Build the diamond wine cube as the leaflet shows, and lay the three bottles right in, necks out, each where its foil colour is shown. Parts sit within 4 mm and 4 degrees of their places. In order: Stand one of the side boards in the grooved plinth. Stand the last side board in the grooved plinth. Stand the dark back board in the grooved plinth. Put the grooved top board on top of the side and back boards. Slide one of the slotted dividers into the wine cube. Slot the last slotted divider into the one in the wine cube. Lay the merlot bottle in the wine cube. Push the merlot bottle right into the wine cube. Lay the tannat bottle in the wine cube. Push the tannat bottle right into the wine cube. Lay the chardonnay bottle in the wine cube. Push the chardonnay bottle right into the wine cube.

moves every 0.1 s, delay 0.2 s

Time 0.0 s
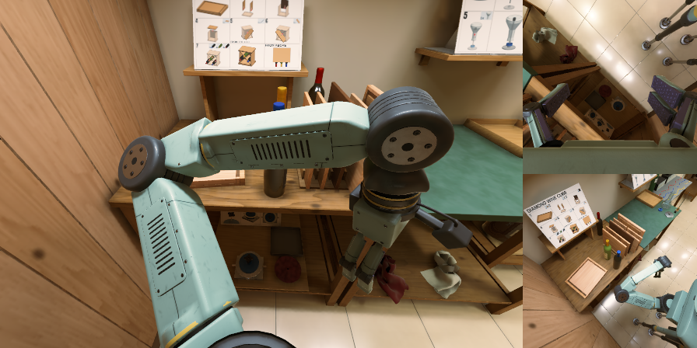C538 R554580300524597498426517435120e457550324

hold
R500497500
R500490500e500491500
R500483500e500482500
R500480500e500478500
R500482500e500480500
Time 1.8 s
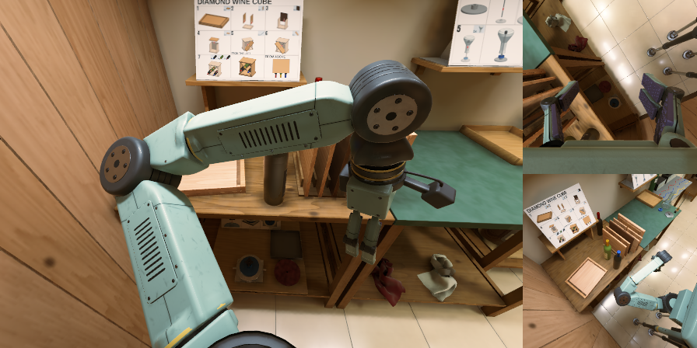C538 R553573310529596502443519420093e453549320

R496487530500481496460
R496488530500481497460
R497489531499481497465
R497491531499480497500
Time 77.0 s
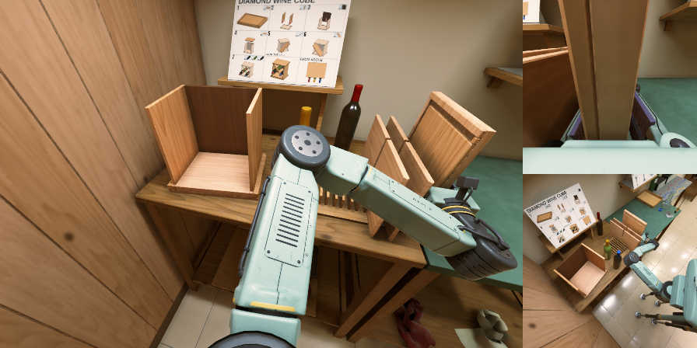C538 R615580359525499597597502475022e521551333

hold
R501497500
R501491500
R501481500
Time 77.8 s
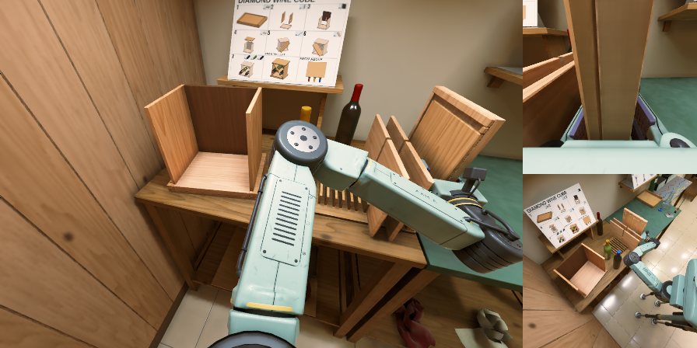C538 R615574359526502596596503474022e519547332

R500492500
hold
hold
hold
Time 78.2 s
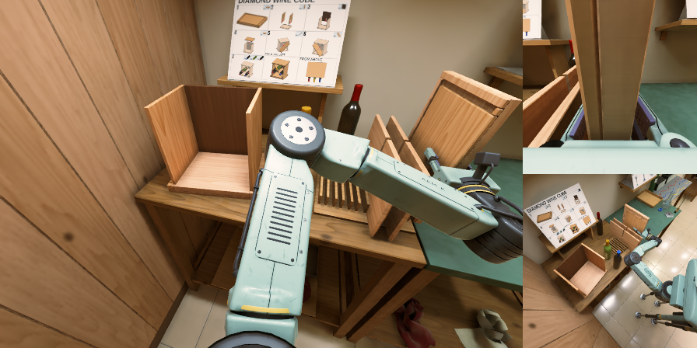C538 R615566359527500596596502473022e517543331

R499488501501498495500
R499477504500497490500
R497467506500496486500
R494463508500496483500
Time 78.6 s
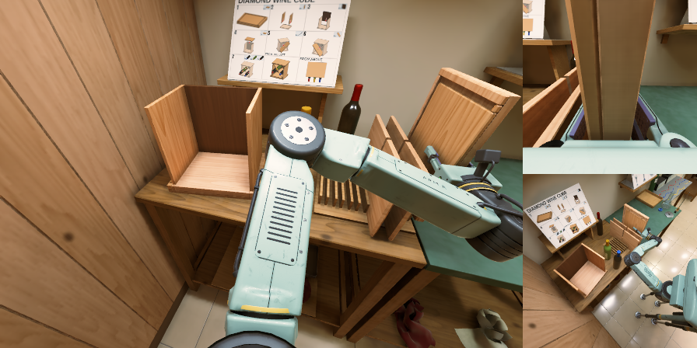C538 R615564360525500597597497475022e517543331

R491460510500497481500
R486460513500497481500e487496500
R479462515500499481500e478496501
R473465516500500481500e470499503
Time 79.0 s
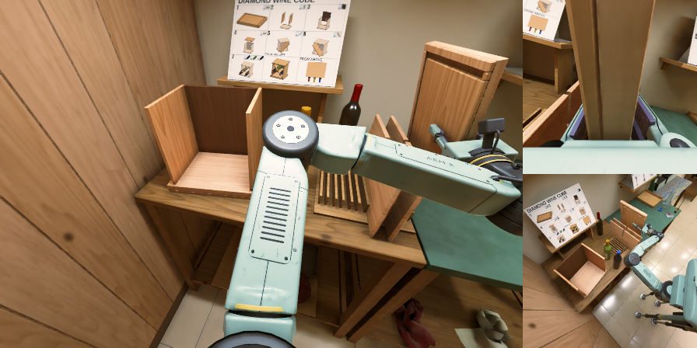C538 R612549364520498598594472481022e515543332

R465469519499502482500
R460473521500503483500
R454478522500504484500
R451483522499504485500
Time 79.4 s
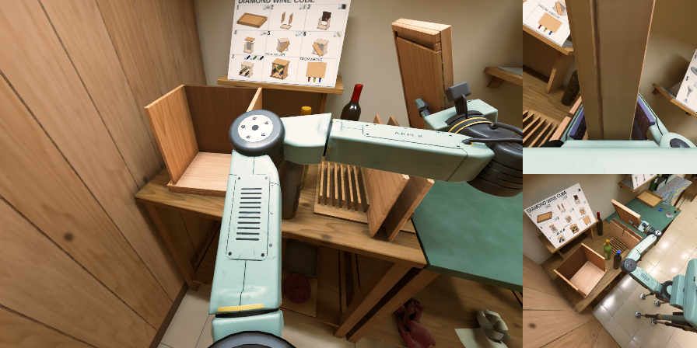C538 R599535372521496598582447481022e502543333

R450488521499505487500e443522495
R450490521500505488500e445524491
R448492520499504489500e445526487
R449493518499504490500e450527484
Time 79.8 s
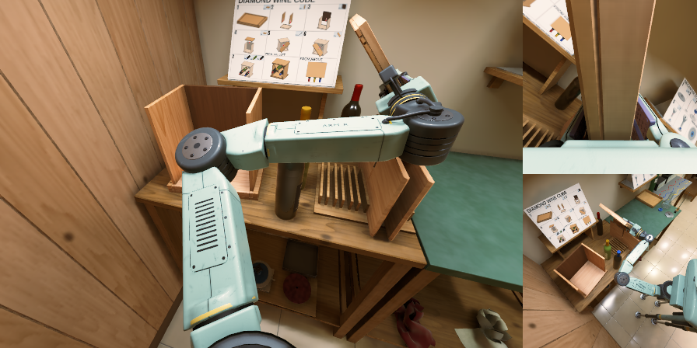C538 R579529381528495596567430477022e477551333

R447494517499504491500e453530481
R447495515500503491500e458530479
R446496514500501491500e461529477
R446496512500500491500e467525476
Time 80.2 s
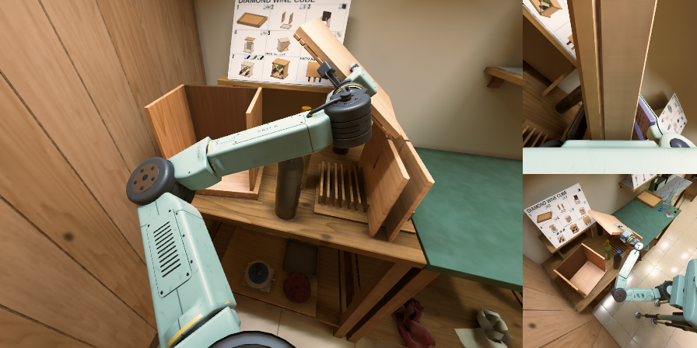C538 R556527389534494594555420475022e454563325

R445497510499499492500e470524475
R445496508500497492500e474521476
R444495507501495491500e476521475
R445493506501495491500
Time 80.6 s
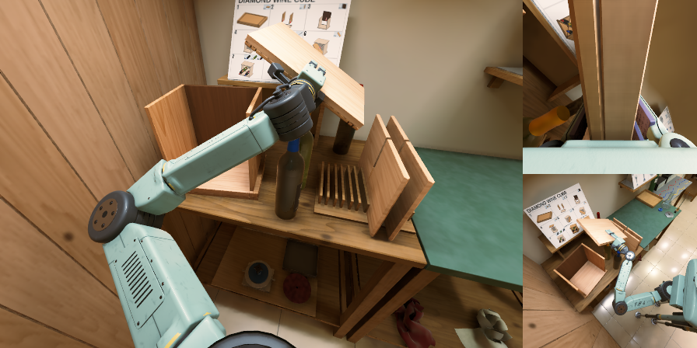C538 R533527394534493594545413477022e438574314

R445492504500495491500
R444490504500494490500e485516479
R445489503500493490500e487509480
R444489504499493489500
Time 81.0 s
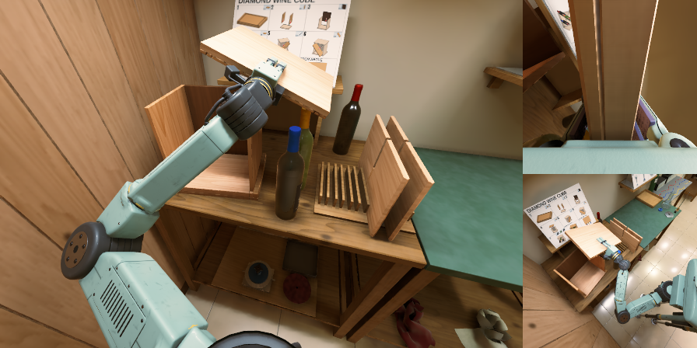C538 R509525397526491596534408482022e429583304

R445492504498495489500
R446499505497496488500e490512481
R447509505497496488500
R452518504496496488500
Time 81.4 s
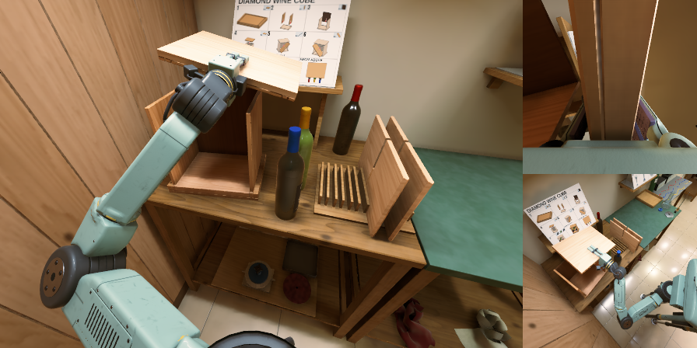C538 R485522399517492598520403488022e424587295

R458528505495497488500
R468532505495499490500e498523485
R482528504497499494500e499518488
R493519502e502515495
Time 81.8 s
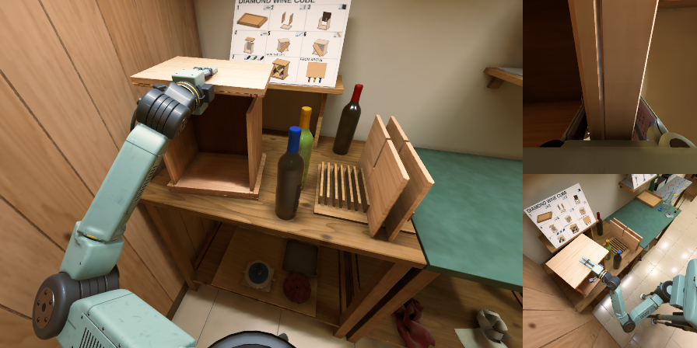C538 R465532401512498599502400497022e421596288

R501508500501500500500e503510500
R501501500
hold
hold
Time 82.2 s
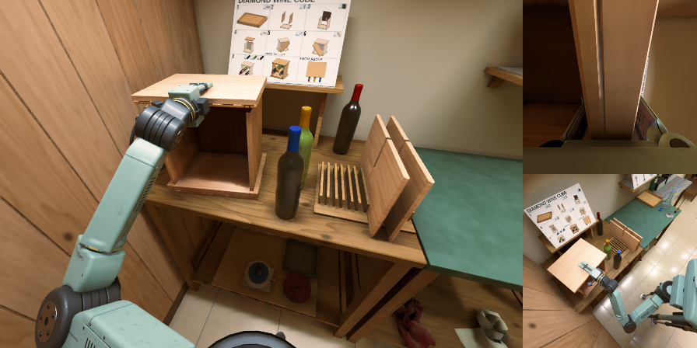C538 R462540402512500599499400501022e421602284

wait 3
R501496498
R501496498502501500500
hold
hold
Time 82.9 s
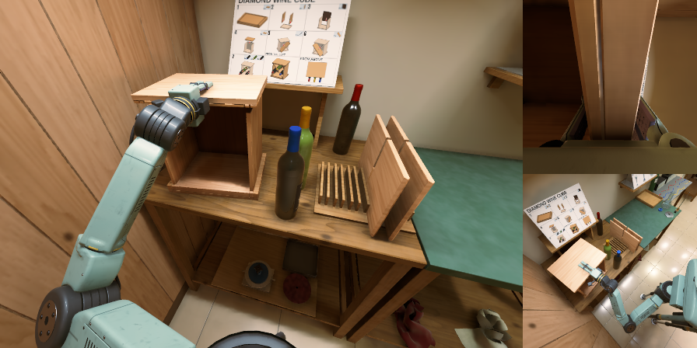C538 R462540402512500599499400500022e421601284

hold
R500501499
R500504499
R500507499
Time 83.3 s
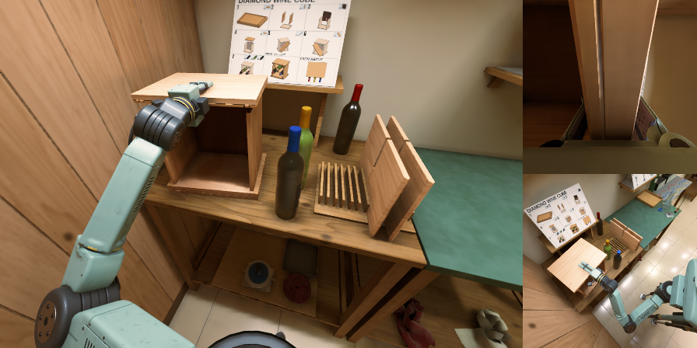C538 R462540402512500599499400500022e421601284

R500507499502499500500
R500506499
R501505499501500500500
R501504499
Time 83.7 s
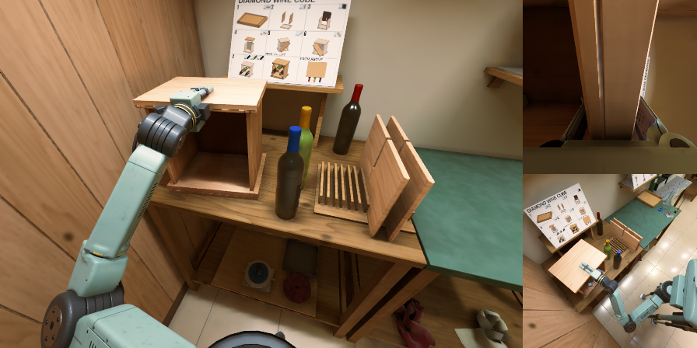C538 R462543402511500599500400500022e422605283

R500504500
hold
hold
hold
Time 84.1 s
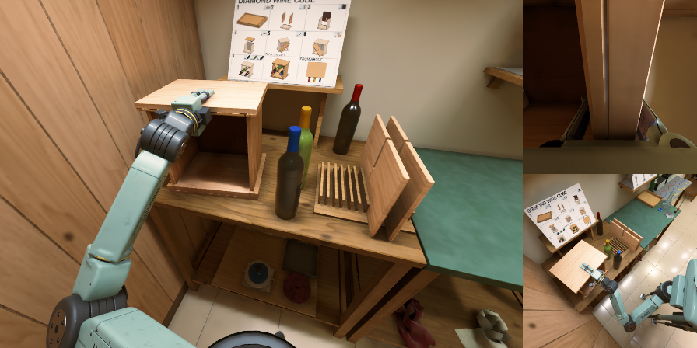C538 R462545401512498599500400498022e423608283

R500501501498500500514
hold
hold
hold
hold
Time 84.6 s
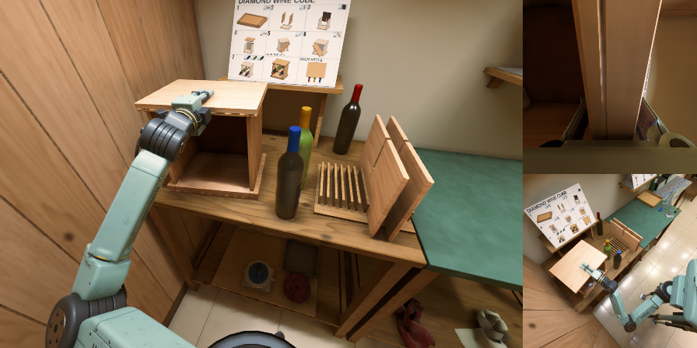C538 R462545402512499599500400499027e422607283

hold
R499500494
R498500483e496501488
R496500469e493505477
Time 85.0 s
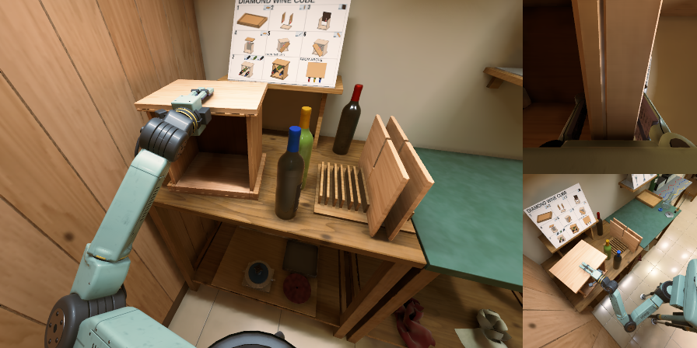C538 R462545402512500599500400500036e422607283

R494500458e492508468
R493499451e493511463
R493499449500501500500e494509460
R494499454
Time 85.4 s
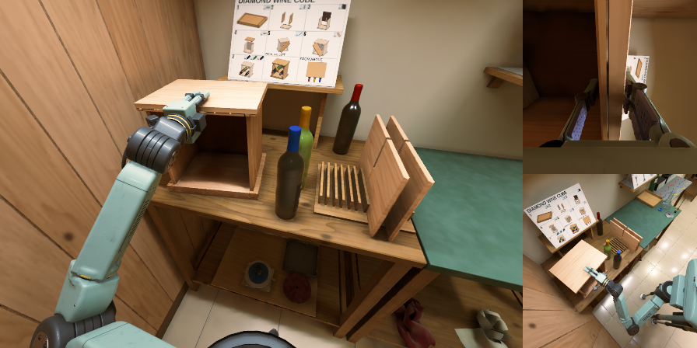C538 R461545389511500599500400500036e420609274

R495500464
R497500477
R499500490
hold
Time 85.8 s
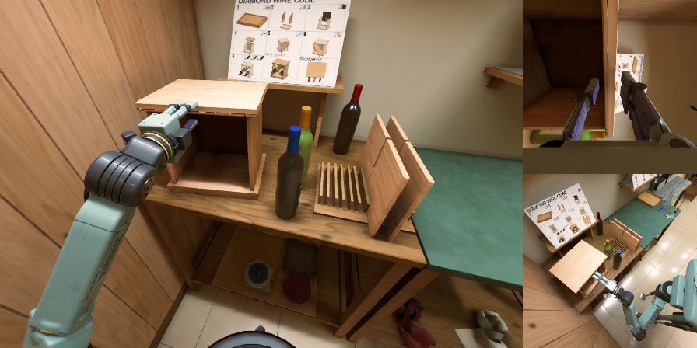C538 R458545370512499599500400499036e418613259

hold
hold
hold
hold
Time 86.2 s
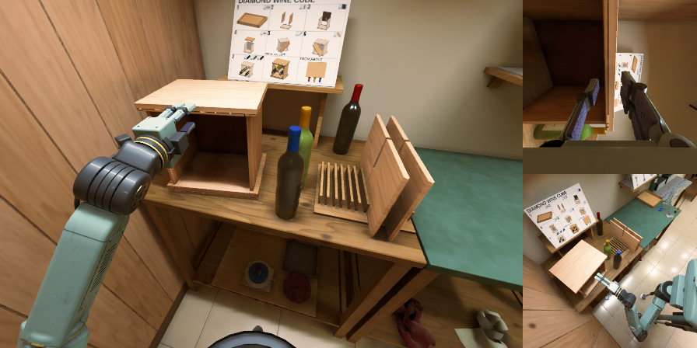C538 R458545368512500599500400500036e418614257

R499501500
hold
hold
R500500501
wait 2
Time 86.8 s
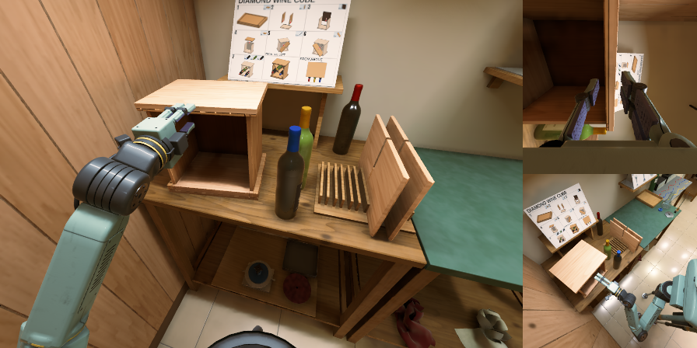C538 R457545368512500599500400500036e419614257

B497497500
B492490500
R501499499 B486483500
B480476500
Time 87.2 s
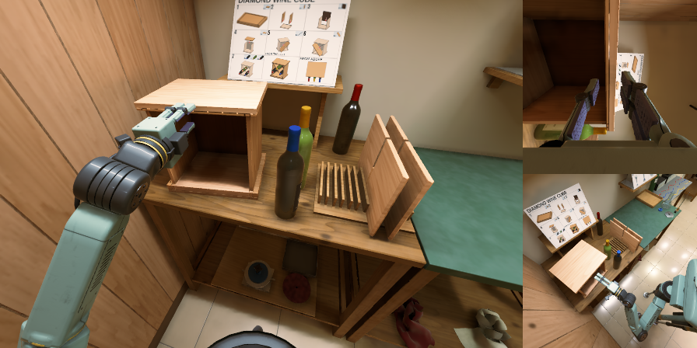C538 R457545368512500599500400500036e419614257

B474471500
B471466500
B469464499
B466461499
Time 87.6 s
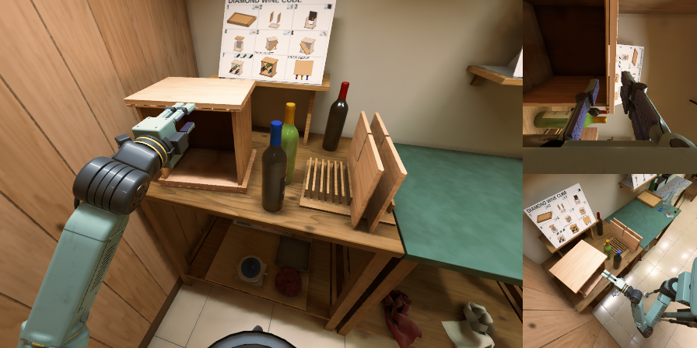C538 R457545368512500599500400500036e417614259

B465460500
B465459500
B467461500
B469464500
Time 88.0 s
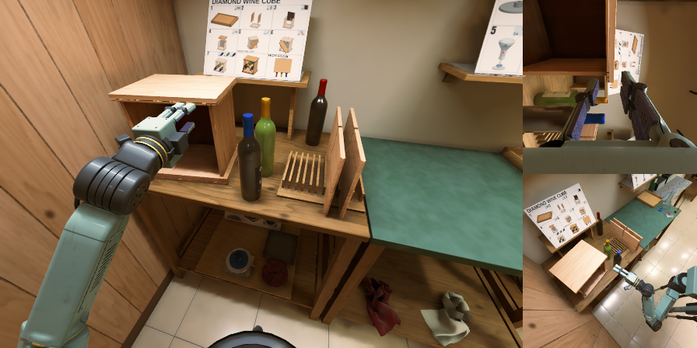C538 R457545368512500599500400500036e416614259

B472468500
B476473500
B482479500
B487485500
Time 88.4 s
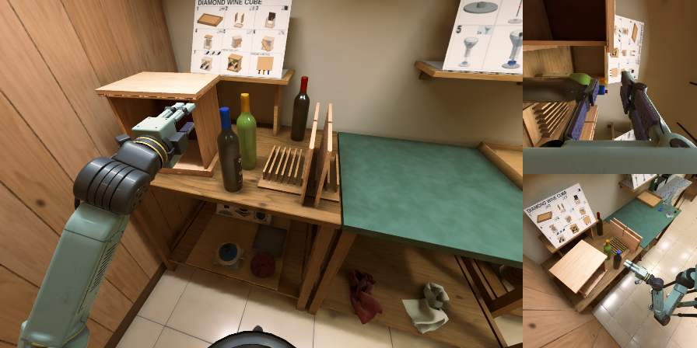C538 R457545368512500599500400500036e417614259

B493492500
hold
hold
hold
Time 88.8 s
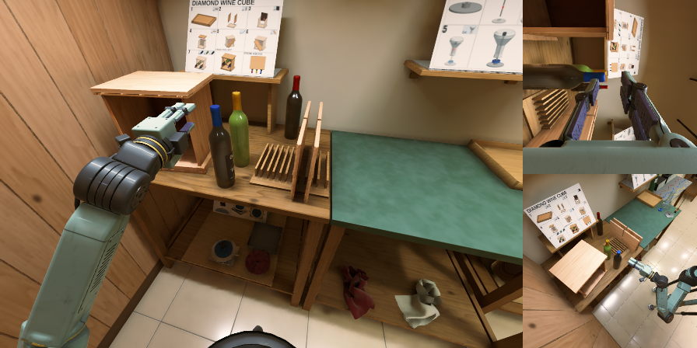C538 R457545368512500599500400500036e418614258

hold
hold
hold
R506500503498503504490
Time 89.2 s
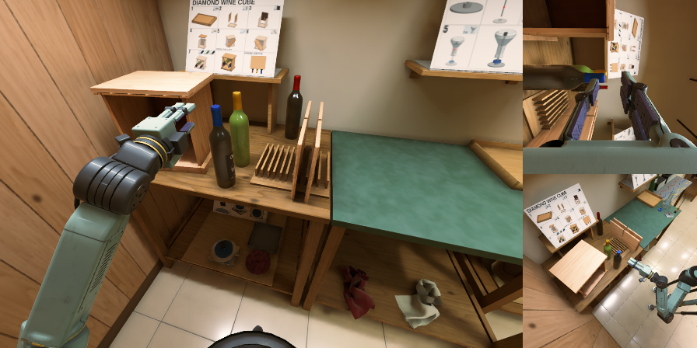C538 R457545368512500599500400500036e418614257

R513501506496505508500
R519502509494507511500
R524502511493510513500
R527502513493511515500
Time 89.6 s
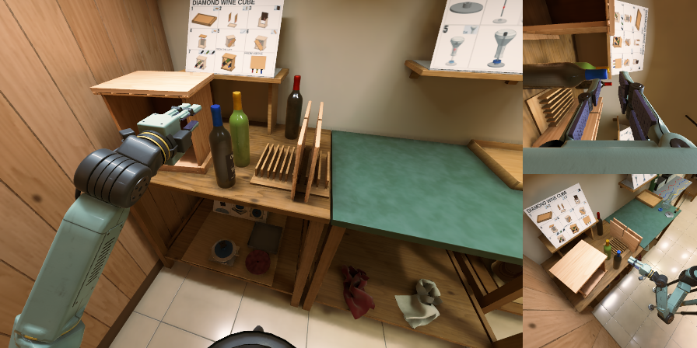C538 R461545369517505598508400503026e417611258

R527503514494511515500
R528503515494511515500
R528503516494511515500
R528504516494510515500e500466522
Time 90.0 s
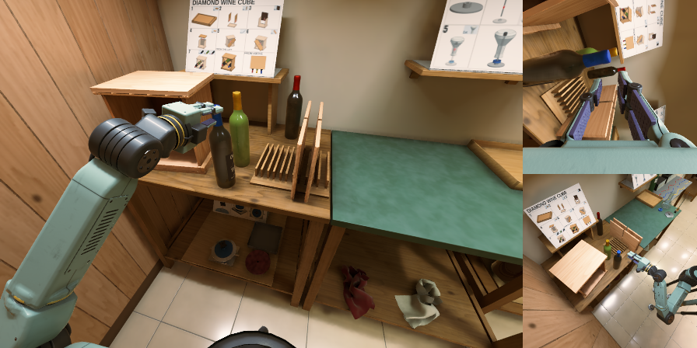C538 R472547375530520593530405510026e414598264

R528505517494510515500
R527505517495510515500
R528505517494511515500
R528504516494511515500
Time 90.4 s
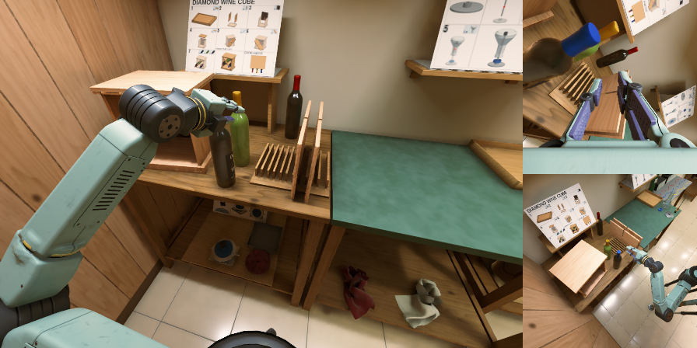C538 R485548383537536586553416512026e414583275

R527503516494510515500
R527503516494510515500
R528503516494510515500
R528502515494510515500
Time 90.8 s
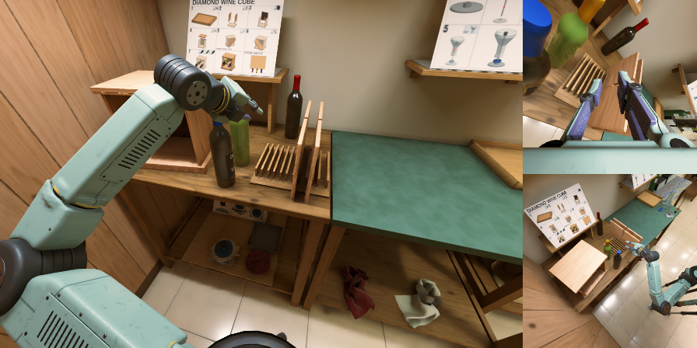C538 R497550390540552575572431509026e419570287

R528503514495510516500
R529503514495511516500
R529504514494510515500
R529505513495510515500
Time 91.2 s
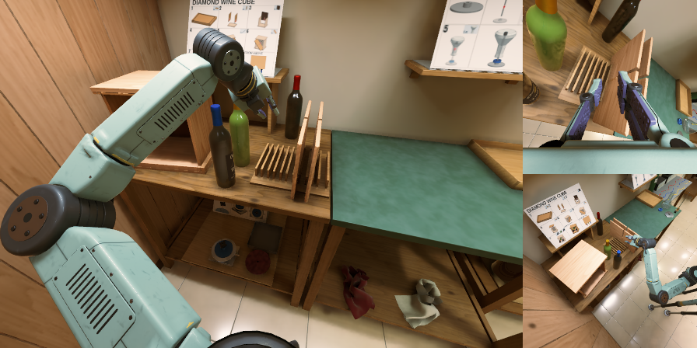C538 R509551396537567564587450501026e429557301

R530506512495510515500
R529506512495510515500
R529506511495510516500
R528505511495510516500
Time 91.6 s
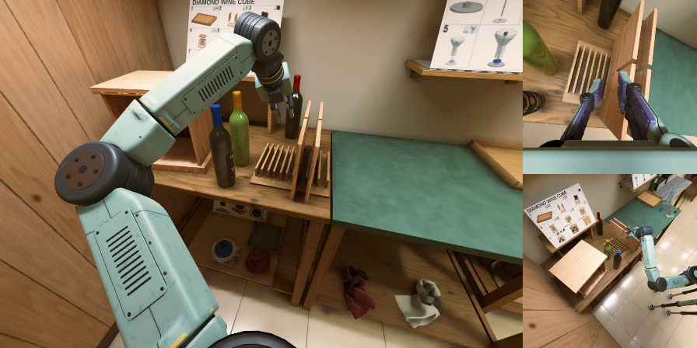C538 R522554402530580552595471490026e444547313

R527504511495509515500
R524503509496508513500
R518502506497506510500
R509501503499504505500
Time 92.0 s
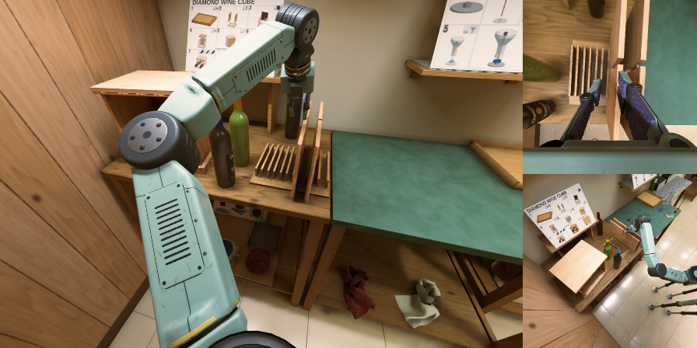C538 R534556407517590541597492478026e463540322

hold
R500500501
hold
hold
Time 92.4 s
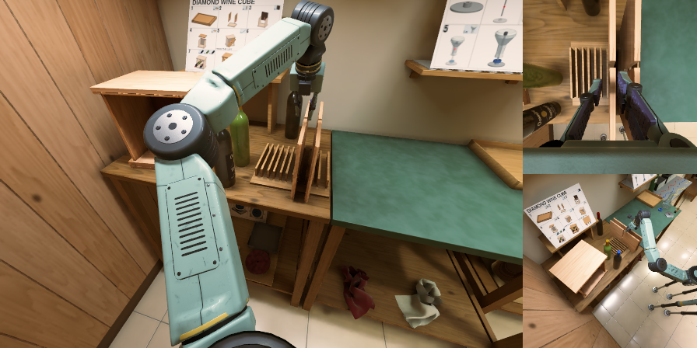C538 R537556408513591539596498473026e472538325

hold
R500508501496500501500
R501517503492500503500
R503525505487500504500
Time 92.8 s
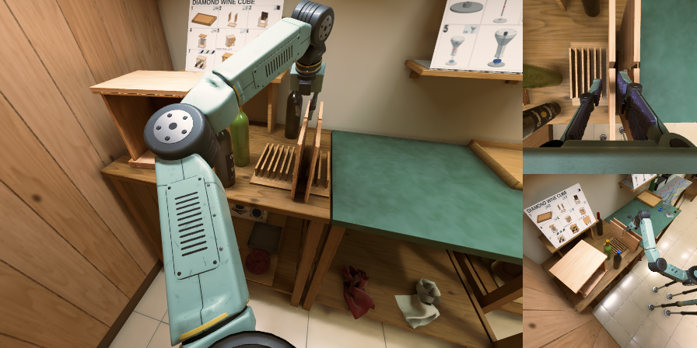C538 R537556408513591539596498473026e472538325

R504530506485500504500
R504532505485500504500
R502533505486500505500
R502533503488500504500
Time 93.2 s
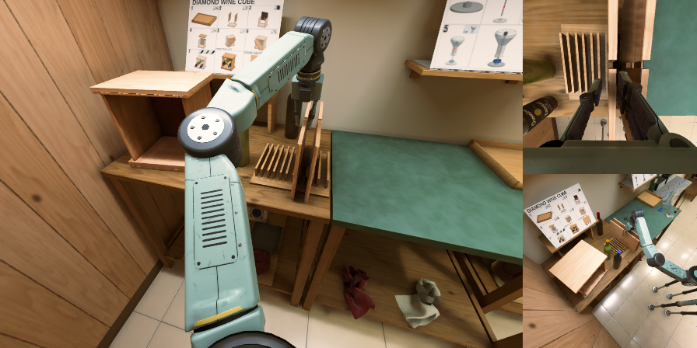C538 R538568410508598520596497473026e482541330

R502535501490500503500
R501531500493500503500
R500526500495500502500
R500517500
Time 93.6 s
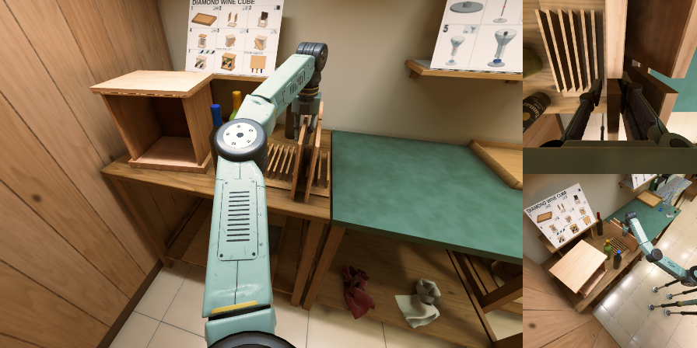C538 R539582411503600503596498473026e494548334

R500510500
R500504500500500500500
hold
hold
